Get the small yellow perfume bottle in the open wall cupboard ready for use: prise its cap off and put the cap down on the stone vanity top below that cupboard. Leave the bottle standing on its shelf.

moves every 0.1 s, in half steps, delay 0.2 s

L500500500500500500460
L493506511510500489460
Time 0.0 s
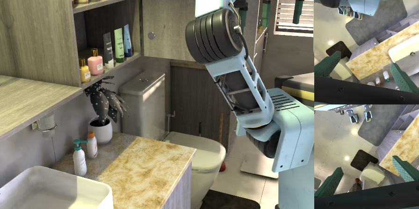C524 R599556532500600500406500465110e667539531 L544555492500600501406501465110e527539428

L478516530524498474460
L463524544537496461460
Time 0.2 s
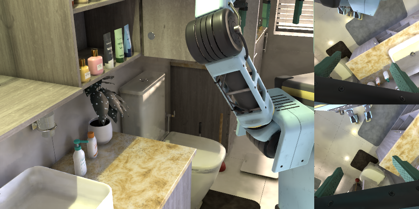C524 R599556532500600500406500465110e667539530 L543555493503600504406505465094e525540427

L456526555547494450462
L458522561551492445500
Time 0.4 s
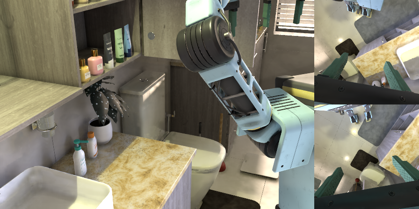C524 R599556532500600500406500465110e667539531 L538558500522595522410529466058e518547426

L457516564551488445500
L456512565552486444500
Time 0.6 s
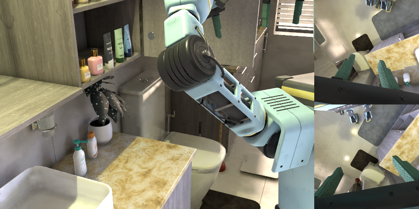C524 R599556532500600500406500465110e667539531 L534560505536586535417547470042e508558423

L453508564551484442500
L449504562549482442500
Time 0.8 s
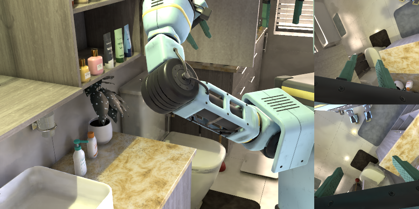C524 R599556532500600500406500465110e667539531 L529562512551568553431569478042e500571422

L445500562549478442500
L442496559547476443500
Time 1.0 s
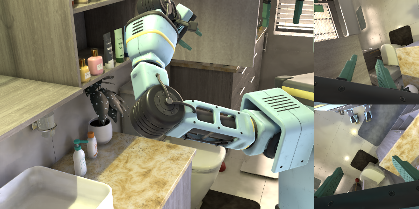C524 R599556532500600500406500465110e667539531 L524562519560544567450586488042e494586422

L438496555544474442500
L431498552541472442500
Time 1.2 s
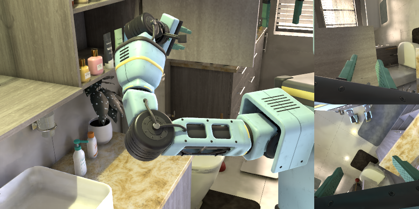C524 R599556532500600500406500465110e667539531 L515562527559511580476597504042e491601423

L426500551539470441500
L422500548538468439500
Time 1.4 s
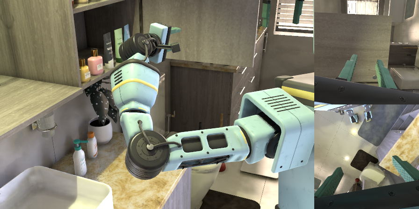C524 R599556532500600500406500465110e667539531 L508562533550486586497598517042e490614425

L417504544536466440500
L413508542533464440500
